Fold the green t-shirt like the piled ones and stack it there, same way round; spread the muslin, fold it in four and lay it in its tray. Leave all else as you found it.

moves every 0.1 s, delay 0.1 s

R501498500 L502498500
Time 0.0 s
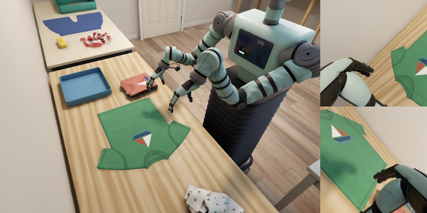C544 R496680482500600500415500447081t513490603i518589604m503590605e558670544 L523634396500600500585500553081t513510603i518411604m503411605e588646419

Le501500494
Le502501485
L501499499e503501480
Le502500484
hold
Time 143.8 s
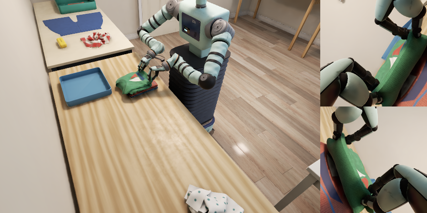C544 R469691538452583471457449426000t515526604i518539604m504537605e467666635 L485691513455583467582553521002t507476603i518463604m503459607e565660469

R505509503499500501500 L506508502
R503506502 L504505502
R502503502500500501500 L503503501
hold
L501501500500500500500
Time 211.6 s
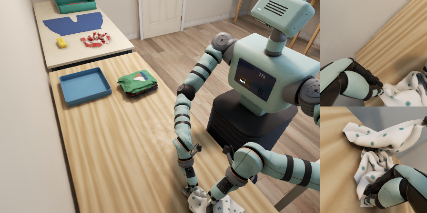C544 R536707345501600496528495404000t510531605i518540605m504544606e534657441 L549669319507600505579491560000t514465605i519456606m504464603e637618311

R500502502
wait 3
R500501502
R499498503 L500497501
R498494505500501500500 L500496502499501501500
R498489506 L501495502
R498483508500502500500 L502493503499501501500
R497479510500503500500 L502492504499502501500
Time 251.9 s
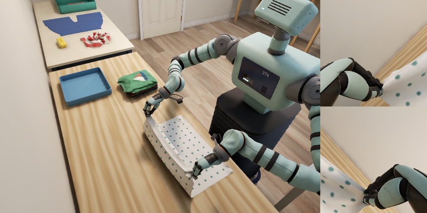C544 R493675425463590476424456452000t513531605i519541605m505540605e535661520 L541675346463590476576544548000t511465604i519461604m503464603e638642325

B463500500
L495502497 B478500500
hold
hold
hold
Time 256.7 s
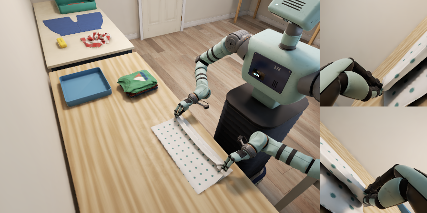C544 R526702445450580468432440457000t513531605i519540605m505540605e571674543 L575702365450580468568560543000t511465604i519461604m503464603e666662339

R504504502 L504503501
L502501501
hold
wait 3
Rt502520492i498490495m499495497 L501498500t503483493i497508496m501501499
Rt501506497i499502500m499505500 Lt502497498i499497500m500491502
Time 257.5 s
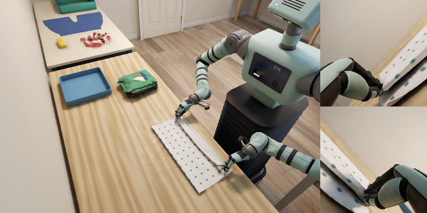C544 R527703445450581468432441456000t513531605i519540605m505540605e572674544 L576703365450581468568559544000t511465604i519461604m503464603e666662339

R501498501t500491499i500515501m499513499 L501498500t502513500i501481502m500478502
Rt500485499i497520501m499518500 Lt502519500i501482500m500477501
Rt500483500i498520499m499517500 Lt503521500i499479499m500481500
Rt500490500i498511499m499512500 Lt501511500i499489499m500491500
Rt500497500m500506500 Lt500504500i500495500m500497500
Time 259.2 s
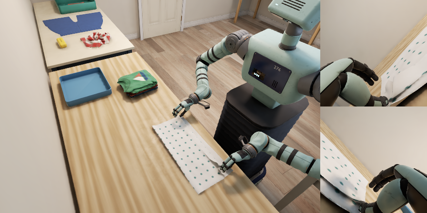C544 R527702445450581469432441456033t513516604i517562605m504563605e572674544 L576702365450581468568559544034t513484604i518438605m503437605e666662339

R502495501501500498500 L502495501501500499500
R503492502502500498500 L503492501502500497500e498493495
R503488503502501496500 L505488501502500496500
R503484504503501495500e491494502 L505485501503501495500
R503482504504500494500 L505483501504500494500
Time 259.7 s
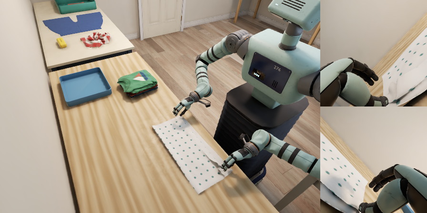C544 R528698446455584471429446455033t513516604i517562605m504563605e569672544 L578698366454584471571554545034t513484604i518438605m504437605e667658337

R502482503504500494500 L504482501504500493500
R500482501504500494500 L502482500504500493500
R499483500504500494500 L500483498504500494500
R497484500504500494500 L498484497503500495500
R497487500503500495500 L498487497502500496500
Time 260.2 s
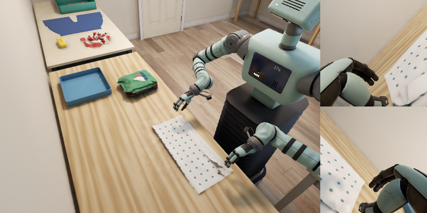C544 R528690447465591478423458451033t513516604i517562605m504563605e564670542 L579690366465591478577542549033t513484604i518438605m504437605e665653334

R498491500 L499490498502500497500e495490495
R500494500501500499500 L500494499
hold
hold
hold
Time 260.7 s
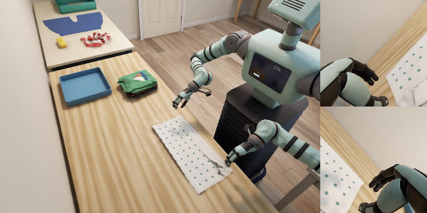C544 R528687447468593481422463450033t513516604i517562605m504563605e562669541 L578687365468593480578538550033t513484604i518438605m504437605e664651332

L499499501501500499500t500506500i500494500m500494500
L498499501501500498500t500512500i500488500m500489500
L496498501502500496500t500517500i500484500m500484500
L494499502504500494500t500514500i500487500m500487500
L492500503505500493500
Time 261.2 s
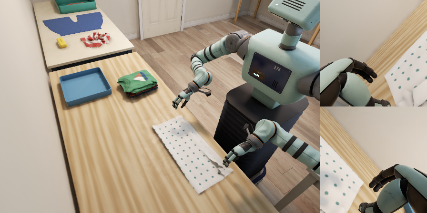C544 R528687447468593481422463450033t513516604i517562605m504563605e562669541 L577687365473595483580532551060t513497604i518424605m503424605e661650332

L492502503506500491500
L492503504506500490500
L492504505507500489500
L493505505507500489500
L494506504507500489500
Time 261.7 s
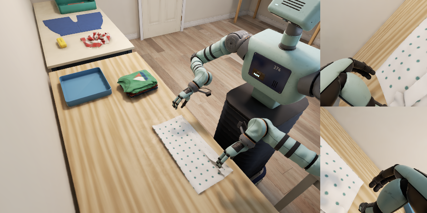C544 R528687447468593481422463450033t513516604i517562605m504563605e562669541 L572690367491599495584511553071t513502604i518419605m503419605e652650333

L495508504507500489500
L495510504507500489500
L497513505506500490500e486498503
L498515505506500491500
L499517504505500492500
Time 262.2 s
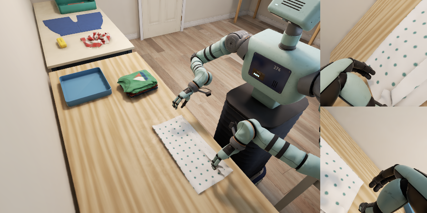C544 R528687447468593481422463450033t513516604i517562605m504563605e562669541 L570696370511599508583487553071t513503604i518419605m503419605e645649335

L501517503504500494500
L502512502503500496500
L501506502502500498500
L501502501
hold
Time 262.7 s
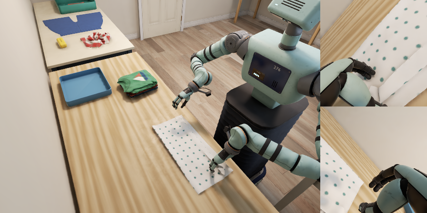C544 R528687447468593480422463450033t513516604i517562605m504563605e562669541 L570704372520597514582476552071t513503604i518419605m503419605e643651336

hold
L502498501
L503499502499500499500
L505499503
L507498504
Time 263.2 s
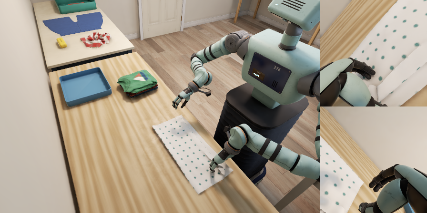C544 R528687447468593480422463450033t513516604i517562605m504563605e562669541 L571704372521597513582476552071t513503604i518419605m503419605e643651336

L509498505500501500500
L509498505
L510498506
L510498506
L510498506
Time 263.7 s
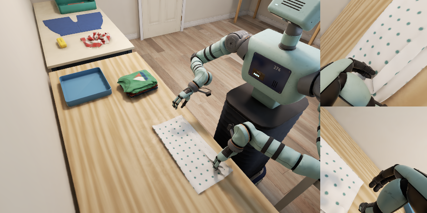C544 R528687447468593480422463450033t513516604i517562605m504563605e562669541 L576703375521597513582476552071t513503604i518419605m503419605e646652336

L509497506
L509495506
L509495505
L509495505
L509495506
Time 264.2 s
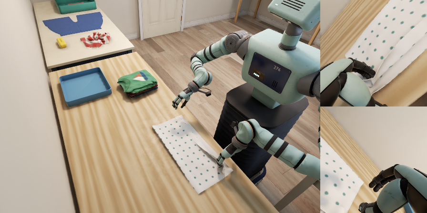C544 R528687447468593480422463450033t513516604i517562605m504563605e562669541 L580702378520597513582476552071t513503604i518419605m503419605e647651335

L510496506
L509498506
L508501505
L507502504
L505502503
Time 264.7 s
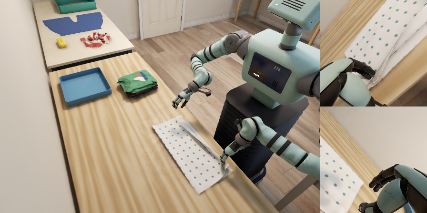C544 R528687447468593480422463450033t513516604i517562605m504563605e562669541 L585702381521597513582476552071t513503604i518419605m503419605e649652335

L503501502
L502500501
hold
hold
hold
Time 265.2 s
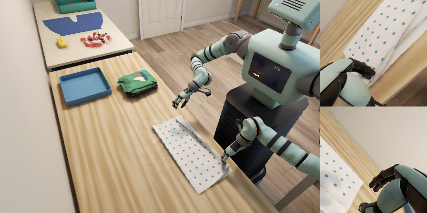C544 R528687447468593480422463450033t513516604i517562605m504563605e562669541 L585703381521597513582475552071t513503604i518419605m503419605e649652335

hold
R500498499500500499500t500496500i500504500m500503500
R500499498501500498500t500491500i500509500m500509500
R500499496502500496500t500486500i500514500m500514500
R500499494504501494500t500485500i500515500m500515500 L501499500
R501500492505501492500 L501500500
R501502491506500491500t500494500e488502481
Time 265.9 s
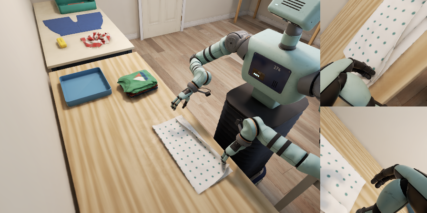C544 R527687445475596485419471449064t513502605i517578605m504578605e559671535 L585703381521597513582475552071t513503604i518419605m503419605e649652335

R501503491506500490500e487501480
R502504492506500489500 L502500501499499500500
R503506492507500489500
R503507492507500489500 L501500500500500500500
R503508492506500489500 L501500500
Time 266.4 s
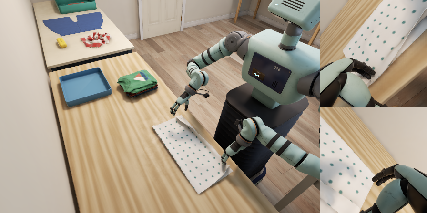C544 R529691440495600497416494447071t513498604i518581605m504581605e554672524 L585703381521597512582476552071t513503604i518419605m503419605e649653335

R503509493506500489500
R504513495507500490500 L502500501
R505516496506500491500
R505517497505500492500
R504516498504500493500
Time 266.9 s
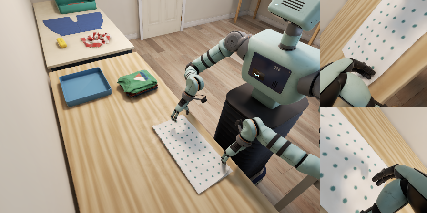C544 R531699437514599510417517448071t513498604i517581605m504581605e552673516 L586704381521597513582476552071t513503604i518419605m503419605e650653335

R503512500503500496500 L501499500
R502507500501500498500
R502502500
L501499501
R501498501500500500500
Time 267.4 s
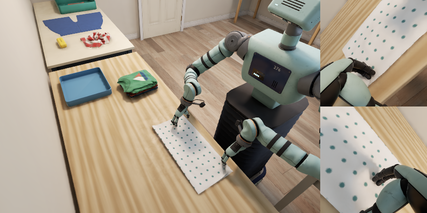C544 R533704437520597513418524448071t513498604i517581605m504581605e553674515 L586704381521597513582476552071t513503604i518419605m503419605e650653335

hold
hold
R502499500
R503499501
R505499503
R507499504
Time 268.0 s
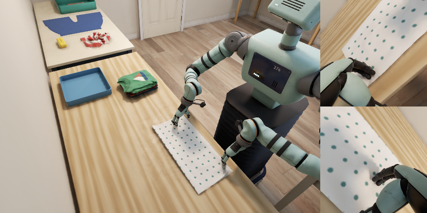C544 R534704438520597513418524448071t513498604i517581605m504581605e553674516 L586704381521597513582476552071t513503604i518419605m503419605e650653335

R508499505
R509498506500500499500
R509498506
R509497506
R509496506
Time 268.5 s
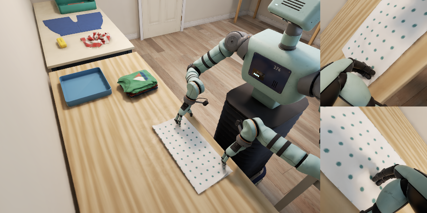C544 R538704441521597513418525448071t513498604i517581605m504581605e555675519 L586704381521597513582476552071t513503604i518419605m503419605e650653335

R509495506
R509494505 Lm500501500
R509493505
R509494505
R509496506
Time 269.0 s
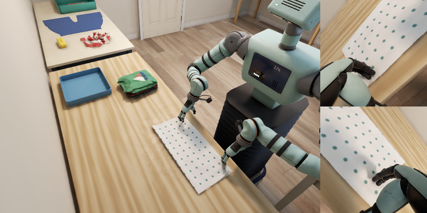C544 R543701443521597513418525448071t513498604i517581605m504581605e556675521 L586704381521597513582476552070t513503604i518419605m503420605e650653335

R508498506
R508500505 Lm500499500
R507503504
R506504504
R504504503
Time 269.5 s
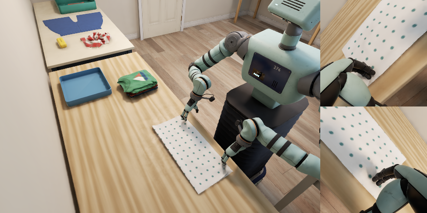C544 R546702446521597513418525448071t513498604i517581605m504581605e558676524 L586704381521597513582476552071t513503604i518419605m503419605e650653335

R503502501
R502500501
hold
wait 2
R500497500500499501500t500506500i500493500m500494500 L501497500t500493500i500506500m500506500
R500494500t500511500i500488500m500488500 L500495500500499501500t500488500i500512500m500511500
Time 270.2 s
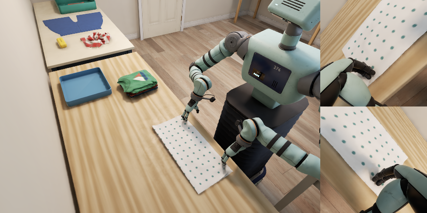C544 R547703446521597513418525448070t513498604i517580605m504581605e558676525 L586704381521597513582476552070t513502604i518420605m503419605e650653335

R500489500499499501500t500512500i500487500m500488500 L500491500t500487500i500512500m500512500
R499485499498498501500t500510500i500494500m500495500 L500487500499498501500t500498500i500501500m500501500
R498485498498495501500t500504500i500496500m500495500 L498486499499497501500t500492500i500505500m500502500
R497487497498493501500t500499500i500499500m500499500 L497486499499496501500t500496500i500504500m500505500
R494489495497490502500t500503500i500496500m500498500 L495488499498494502500t500495500i500504500m500503500
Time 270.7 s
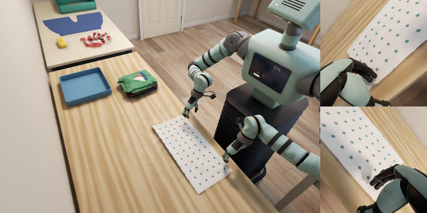C544 R546697446518598512421522443044t513511605i517567605m504568605e555674524 L585699381519597513580478556047t513489605i518431605m503429605e648650334

R491491492497488502500t500501500i500499500m500498500 L493490499497491503500t501489498i499508499m500506499
R488492489496487502500t500505500i500497500 L490491500496490503500t500499500i500501500m500501500
R485493485496486502500t500512498i500493499m500495499 L486491501496490502500t500502500i500499500m500501500
R482493482496486502500t500501500i500501500m500499500 L483492502497490502500
R480494479496487502500t500497500 L480493503497490503500
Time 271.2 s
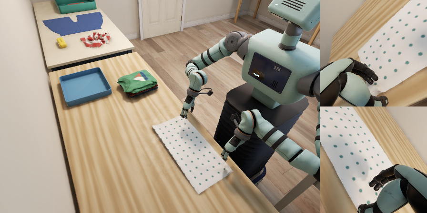C544 R539694439512599510437515424032t513518604i517561605m504564605e551671522 L579694380512599509570485570038t513485604i518435605m503434605e638649337

R478494476495487503500 L477494504496490503500
R475495473495486503500m500501500e491499479 L474494504496490503500
R471496471496487502500e490497474 L471495505496490503500
R469496468496487502500e489494470 L469495506496491503500
R467496464495487503500e488492466 L466495506497491503500
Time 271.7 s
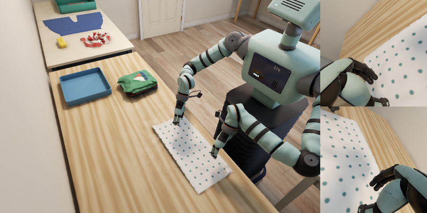C544 R524692424507600505458507410040t513513604i517566605m504566605e545668509 L563692382507600504556493583040t513487604i518434605m503434605e622647345

R465497462495487503500e488490462 L464497506497490503500
R465498462496487503500e488487459 L463497507496491503500
R466498463496489503500e490484458 L465497507497492503500
R471498469496491502500e493484461 L470498506498493503500
R477498475497493502500 L476498504498495503500
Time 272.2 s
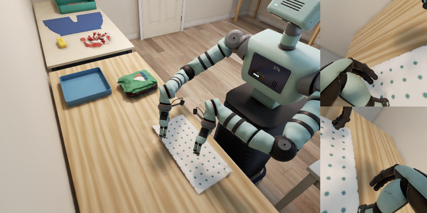C544 R505691403503600499481499402040t513513604i517566605m504566605e540660488 L543691385503600499541500591040t513487604i518434605m503434605e607645359

R486498483498496502500 L485498503498497502500
R493498490499498502500 L492498502
R497498495 L497499501
R500499499 L500499500500500501500
hold
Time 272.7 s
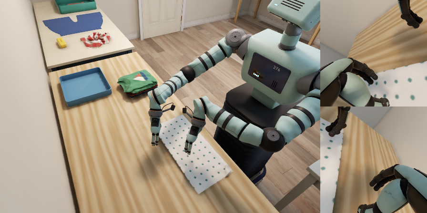C544 R499691395501600497487497401040t513513604i517566605m504566605e539656481 L536691386501600497537503593040t513487604i518434605m503434605e604645363

R502499501500500500500
L502498500
R501498500
B498495506
B496487516
B494477527
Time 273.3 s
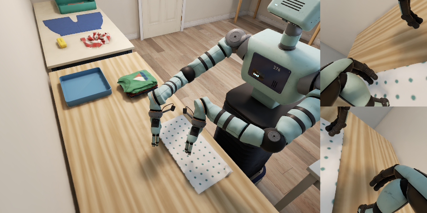C544 R500691394501600497489497401040t513513604i517566605m504566605e538657481 L537691385500600497534502594040t513487604i518434605m503434605e606645365

B493468537
B491460547
B489452556
B488446563
B487441569
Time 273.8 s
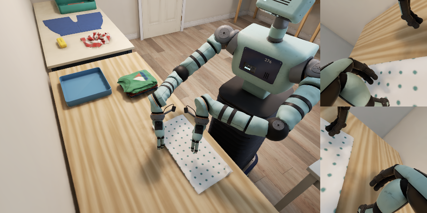C544 R505691390502600497508497400040t513513604i517566605m504566605e526657482 L544691388501600497516503599040t513487604i518434605m503434605e615645381

B487437573
B487435576
B487434577
B487435576
B487437574
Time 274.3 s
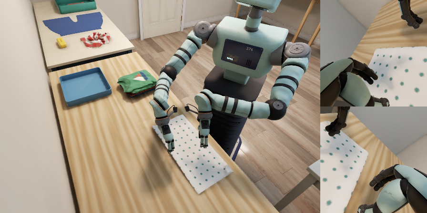C544 R515691386503600498536497407040t513513604i517566605m504566605e509656480 L552691396502600497487503599040t513487604i518434605m503434605e623645409

B487441570
B488446564
B489452556
B491459548
B493467539
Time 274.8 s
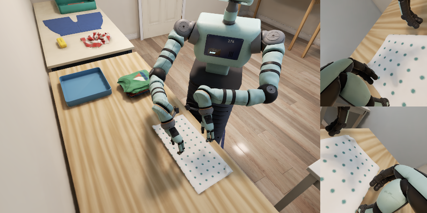C544 R523691385504600498557497418040t513513604i517566605m504566605e496656474 L558691403503600498464503593040t513487604i518434605m503434605e624645432

B494476528
B496485517
hold
hold
hold
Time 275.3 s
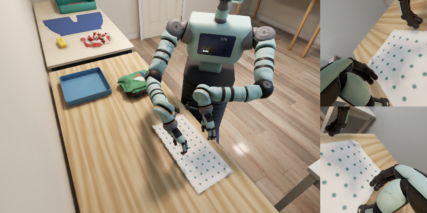C544 R526691384503600499562497421040t513513604i517566605m504566605e493656473 L559691404503600498459503591040t513487604i518434605m503434605e623645437

hold
hold
hold
hold
hold
